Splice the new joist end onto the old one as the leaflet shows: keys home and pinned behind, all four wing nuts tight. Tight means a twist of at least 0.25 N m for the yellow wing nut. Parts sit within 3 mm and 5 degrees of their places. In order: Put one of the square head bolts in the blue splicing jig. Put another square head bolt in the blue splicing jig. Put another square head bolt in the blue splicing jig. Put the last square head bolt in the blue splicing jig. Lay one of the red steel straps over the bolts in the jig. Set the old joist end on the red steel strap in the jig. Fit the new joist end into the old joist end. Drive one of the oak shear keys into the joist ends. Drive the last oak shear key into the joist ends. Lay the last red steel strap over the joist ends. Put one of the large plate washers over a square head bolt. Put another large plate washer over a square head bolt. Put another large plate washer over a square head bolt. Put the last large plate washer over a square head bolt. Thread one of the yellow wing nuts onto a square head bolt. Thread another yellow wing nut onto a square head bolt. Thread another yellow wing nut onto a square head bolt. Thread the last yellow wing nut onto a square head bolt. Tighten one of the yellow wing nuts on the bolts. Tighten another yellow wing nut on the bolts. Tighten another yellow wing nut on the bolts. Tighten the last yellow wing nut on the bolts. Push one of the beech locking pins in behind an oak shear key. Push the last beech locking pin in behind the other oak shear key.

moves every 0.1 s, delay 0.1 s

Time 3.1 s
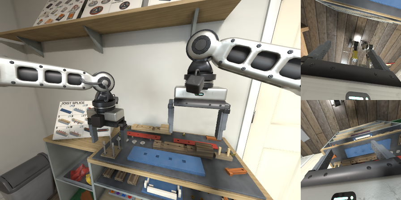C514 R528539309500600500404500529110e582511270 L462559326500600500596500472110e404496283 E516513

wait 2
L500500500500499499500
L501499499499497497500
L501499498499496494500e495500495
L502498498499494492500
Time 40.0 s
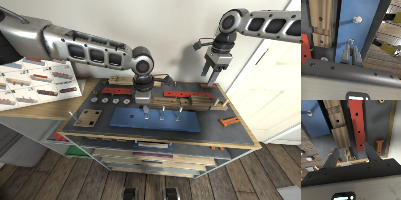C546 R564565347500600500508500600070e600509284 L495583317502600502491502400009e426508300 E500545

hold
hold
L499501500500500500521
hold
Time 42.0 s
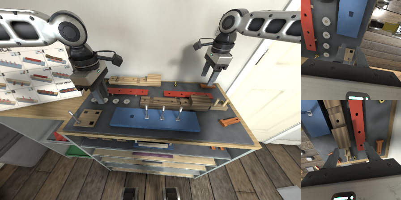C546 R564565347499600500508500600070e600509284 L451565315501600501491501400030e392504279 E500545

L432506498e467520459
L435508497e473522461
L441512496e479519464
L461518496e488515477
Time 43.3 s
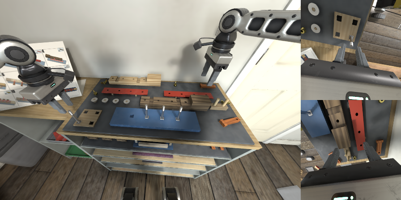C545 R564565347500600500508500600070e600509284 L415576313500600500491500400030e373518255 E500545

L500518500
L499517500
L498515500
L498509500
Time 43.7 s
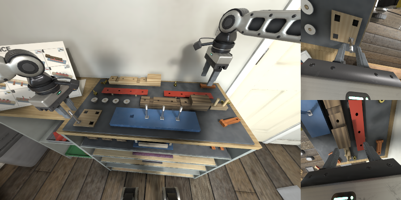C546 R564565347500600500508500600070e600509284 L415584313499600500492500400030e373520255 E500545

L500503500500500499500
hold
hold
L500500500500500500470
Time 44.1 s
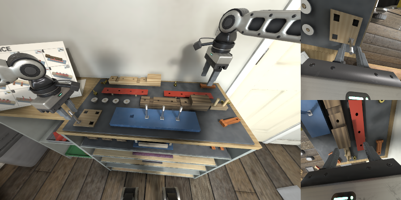C546 R564565347500600500508500600070e600509284 L415586313500600500492500400030e372521255 E500545

hold
hold
hold
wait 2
L500493501
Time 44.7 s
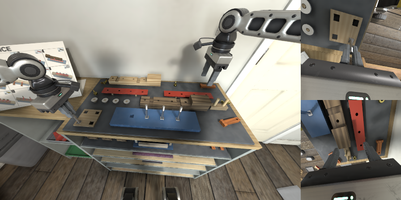C546 R564565347500600500508500600070e600509284 L415586313500600500492500400009e372521255 E500545

L500485501
L500482500
L500484499
L500490500
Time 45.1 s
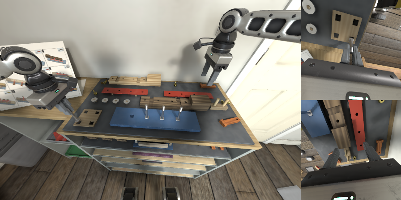C546 R564565347500600500508500600070e600509284 L415581313500600500492500400009e372520255 E500545

L500496500
hold
hold
L507491501
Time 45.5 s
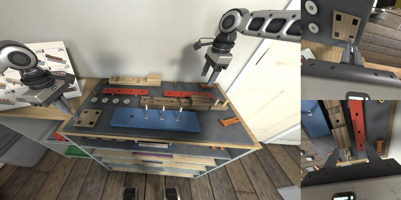C546 R564565347500600500508500600070e600509284 L415578313500600500492500400009e372520255 E500545

L517482503
L537483506502500498500e511484521
L556491508503500497500e518481532
L566497508503500497500e524482539
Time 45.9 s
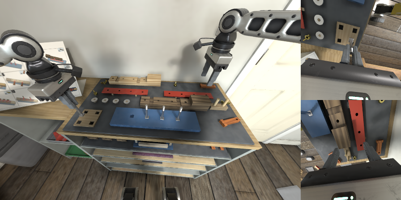C545 R564565347500600500508500600070e600509284 L426573315502600502492502400009e375516259 E500545

L569501507503501496500e529485541
L571501506503501495500e534486541
L570500505503500496500
L563503504503500496500
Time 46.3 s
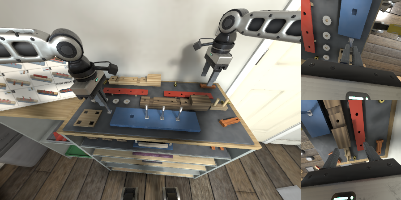C546 R564565347500600500508500600070e600509284 L456572317507600506491507401009e388509277 E500545

L553507503503500496500
L533514500
L516518499e512504510
L505513499e505502504
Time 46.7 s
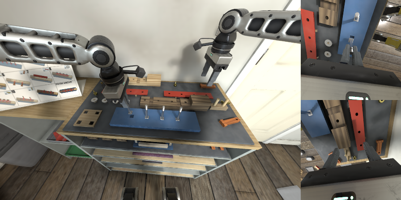C546 R564565347500600500508500600070e600509284 L475577318510599509492510401009e401508289 E500545

L501505500
hold
hold
hold
hold
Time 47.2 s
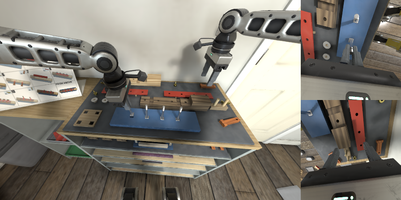C546 R564565347500600500508500600070e600509284 L475579318511599509492510401009e403508290 E500545

hold
L500503500
L500507501
L499507500500501500500
L498505499
L497502498
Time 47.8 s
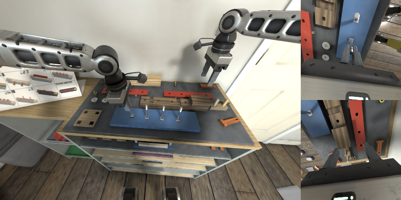C546 R564565347500600500508500600070e600509284 L475581318510599509491510401009e403510291 E500545

L497502498499500501500
L499504501498500503500
L502504503496500505500
L504504504495500508500
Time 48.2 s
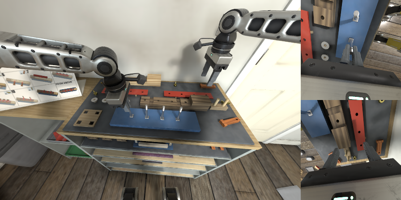C546 R564565347500600500508500600070e600509284 L475582318510599508491509401009e403510291 E500545

L505503504494500508500
L504502503496500505500
hold
hold
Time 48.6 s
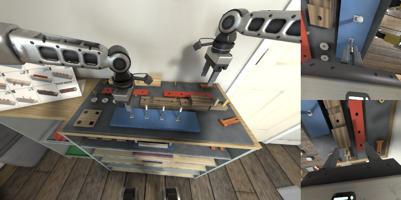C546 R564565347500600500508500600070e600509284 L476583319499600500491500400009e411510295 E500545

hold
L501502500500500500521
hold
hold
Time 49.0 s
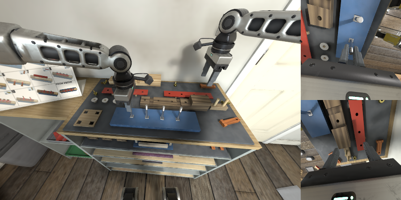C545 R564565347500600500508500600070e600509284 L476583319499600500491500400029e411510295 E500545

L500499500501500499500
hold
hold
hold
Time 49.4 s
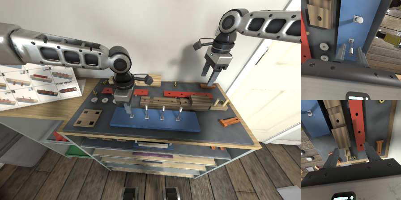C546 R564565347500600500508500600070e600509284 L476583319500600500491500400030e411510295 E500545

L499488500
L499473501
L499459502e498480492
L497453507e500478492
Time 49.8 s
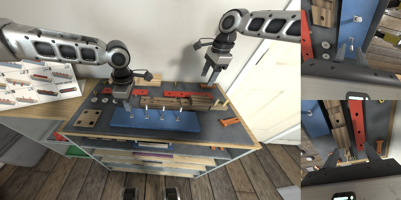C546 R564565347500600500508500600070e600509284 L476578319500600501491501400030e410508294 E500545

L490466525e501489496
L484488543499500500534e504503503
L481511554e509514510
L481525557e514520514
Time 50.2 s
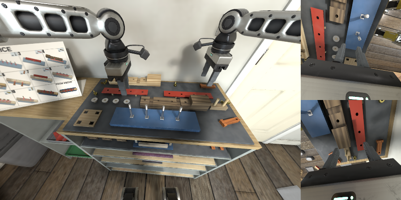C545 R564565347500600500508500600070e600509284 L473564329500600500491500400044e410503293 E500545

L482531557
L482531557
L484532553501499500500
L486534547
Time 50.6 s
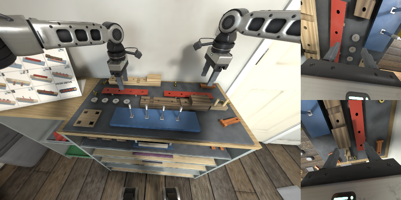C546 R564565347500600500508500600070e600509284 L465575354500600499491499400064e419513299 E500545

L490532530
L495527513
L498517504
hold
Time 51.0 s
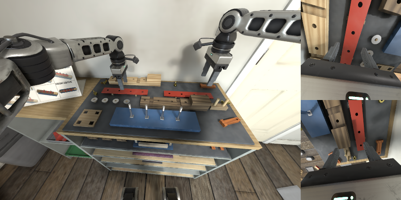C546 R564565347500600500508500600070e600509284 L461588367501600499492499400064e428524303 E500545

hold
hold
hold
L499509499e501499501
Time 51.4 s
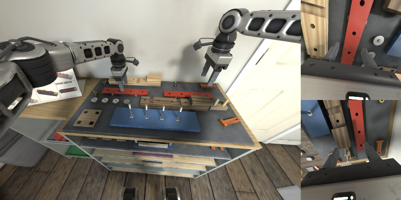C546 R564565347500600500508500600070e600509284 L460590367500600500492500400064e428525303 E500545

L499518499500500501500e501504499
L499521499
L499519499
L499510500
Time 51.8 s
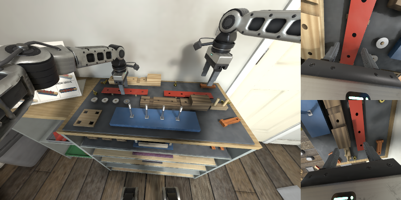C546 R564565347500600500508500600070e600509284 L460596367499600500492500400064e429526303 E500545

L500503500
hold
L500500500500500500460
L500500500500500500460
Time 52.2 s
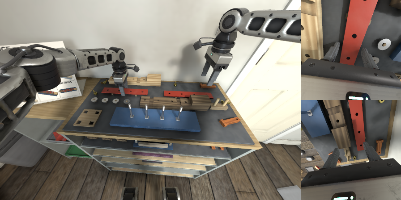C546 R564565347500600500508500600070e600509284 L460598367499600500492500400063e429528304 E500545

L500500500500500500460
L500500500500500500490
L500500500500500500490
L500500500500500500490
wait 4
L500492500
L499484500
L500478501
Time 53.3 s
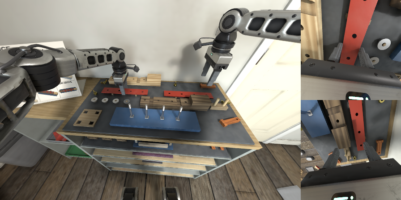C546 R564565347500600500508500600070e600509284 L460597366499600500492500400048e429528303 E500545

L500479500
L500487501
L500495500
L500498500
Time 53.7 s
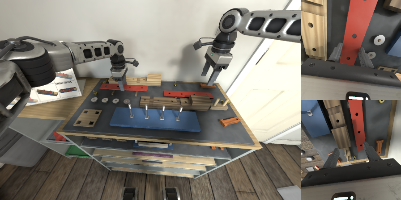C546 R564565347500600500508500600070e600509284 L460590367499600500492500400048e428524303 E500545

hold
L500496500
L504486497
L508475491
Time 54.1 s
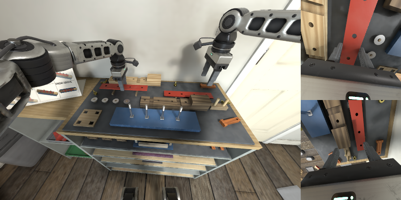C546 R564565347500600500508500600070e600509284 L460590367499600500492500400048e428524303 E500545

L520470477e489476495
L532472462e487474493
L540476454e493475494
L544480453e501480496
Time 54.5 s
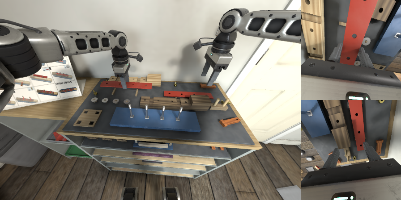C546 R564565347500600500508500600070e600509284 L468580358499600500492500400048e424516301 E500545

L544484450e505483497
L543484448e508484498
L541483449e512483498
L539483453e517484499
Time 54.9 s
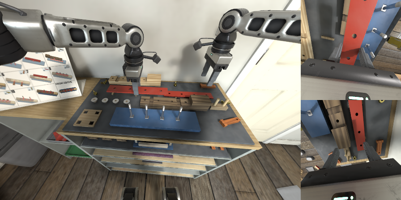C546 R564565347500600500508500600070e600509284 L486573336499600500492500400048e425508300 E500545

L535491459498500500500e519489500
L529500467e518495501
L518511481e512501502
L508516494
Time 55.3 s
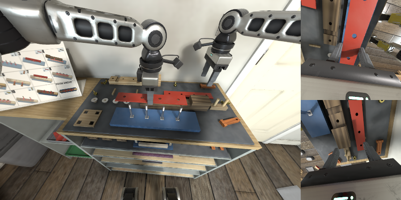C546 R564565347500600500508500600070e600509284 L500569319499600499492499400048e432503299 E500545

L502512500
hold
hold
hold
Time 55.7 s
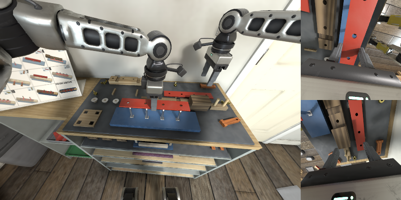C546 R564565347500600500508500600070e600509284 L502574317499600499492499400048e434505300 E500545

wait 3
L501500498
L503501497501501499500
hold
L501499500500500500500
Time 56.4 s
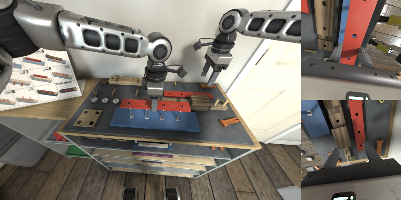C546 R564565347500600500508500600070e600509284 L503575316500600500491500400048e434505300 E500545

hold
L500498500
hold
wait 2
L500501499
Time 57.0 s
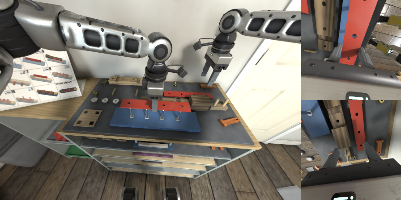C546 R564565347500600500508500600070e600509284 L503575317500600499491499400048e435505301 E500545

L501503499
L501505499
L500504499
L500502499
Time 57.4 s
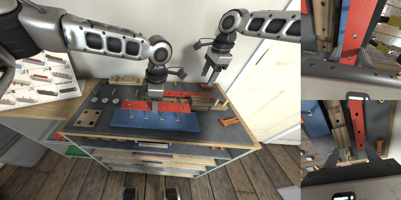C546 R564565347500600500508500600070e600509284 L503577316500600499491499400048e435506301 E500545

hold
hold
hold
L499508499
L499517499
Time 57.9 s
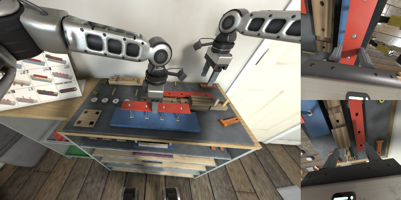C546 R564565347500600500508500600070e600509284 L503578316500600499491499400048e435506301 E500545

L500524500
L501525500e504510503
L502526499500499500500
L502522498
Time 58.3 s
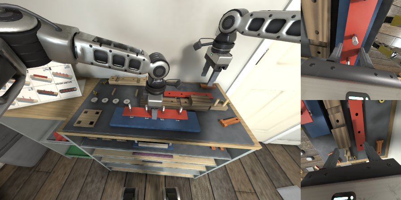C546 R564565347500600500508500600070e600509284 L503589316500600499491499400048e436511302 E500545

L501517499
L501512500
L501506499
hold
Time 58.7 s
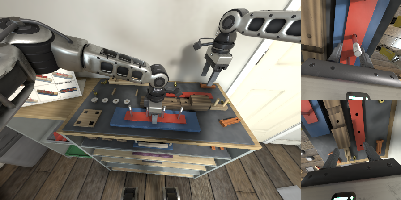C546 R564565347500600500508500600070e600509284 L504596316499600499492499400048e438516303 E500545

hold
L501500499
L501501500
hold
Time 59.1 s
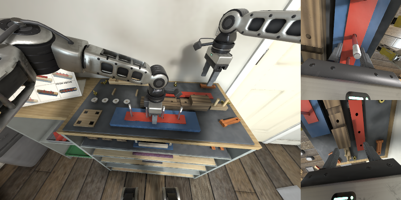C546 R564565347500600500508500600070e600509284 L504596316499600500492500400048e438516304 E500545

hold
L500501501
hold
L499502502
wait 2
L499503502500500500516
hold
L499503501499500500500
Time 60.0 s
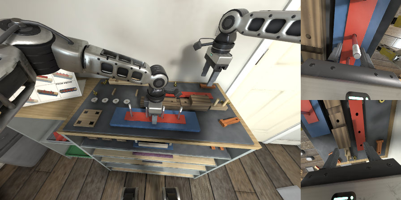C545 R564565347500600500508500600070e600509284 L504596317499600500492500400064e438516304 E500545

hold
hold
hold
R490500498 L499490501
R479502494 L499476501
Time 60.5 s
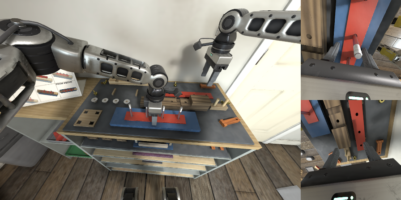C545 R564565347500600500508500600070e600509284 L504596317500600500492500400064e437516304 E500545

R466513491e489498508 L497459501e493478495
R457525489 L493450502e489472492
R455531488500501500500 L483450510500501500500e482474490
R458531489 L472455519500503500484
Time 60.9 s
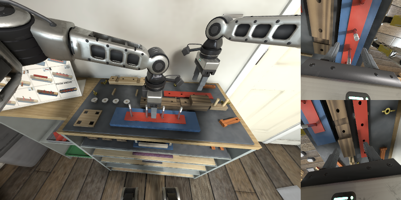C545 R551571343500600500508500600070e596509288 L502581317500600500492500400064e434508302 E500545

R470527491 L462463527500504500500
R483522494 L455470532500504500500
R493513497 L451473533500504500500
L450473532500504500500e475495489
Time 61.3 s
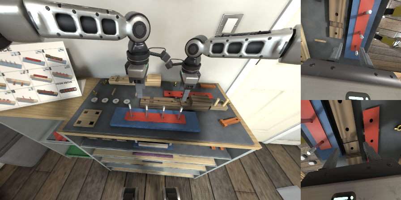C546 R537582339500600500508500600070e590513292 L487564328500600500487500401048e422503297 E500545

L449474532500504501500e480495490
L449475533500505501500e485497492
R501500500 L451477534500505500500e491499495
L454478534501504500500e497499498
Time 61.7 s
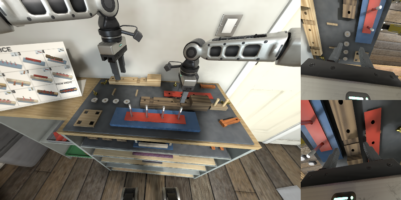C545 R537584339500600500508500600070e590513293 L465553342500600499480500402048e413502293 E500545

L457485532501504501500e502501501
L461495528501504501500
R500500500 L475509517
L490518506
